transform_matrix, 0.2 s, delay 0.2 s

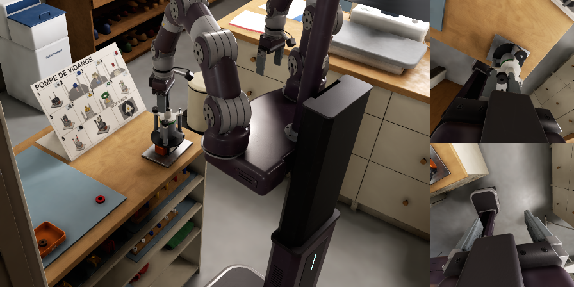R 278 -307 310, 0 0 -100, 0 -100 0, 94. L 450 53 213, 0 1 -100, 47 -88 -1, 24. Base. Camera -576 998 1159, 50 -61 -62, -74 -67 6
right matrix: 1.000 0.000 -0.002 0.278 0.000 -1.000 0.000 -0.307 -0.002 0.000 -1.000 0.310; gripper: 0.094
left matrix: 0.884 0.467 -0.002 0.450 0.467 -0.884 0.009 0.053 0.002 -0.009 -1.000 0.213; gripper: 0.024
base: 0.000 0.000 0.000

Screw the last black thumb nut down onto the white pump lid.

right matrix: 1.000 0.000 -0.001 0.278 0.000 -1.000 0.001 -0.307 -0.001 -0.001 -1.000 0.310
left matrix: 0.788 0.615 0.003 0.446 0.615 -0.788 -0.001 -0.015 0.002 0.003 -1.000 0.208; gripper: 0.000
